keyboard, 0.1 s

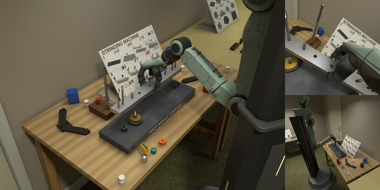R 37 752 1101, -7 100 -6, -78 -1 63, 50, tips 21 20 149, 32 88 150, 8 88 150, -13 52 67. Base. Camera 895, 0 59 81, 100 -1 0

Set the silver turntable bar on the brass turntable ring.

> a9 f1 s9 x15 index -1 0 -1
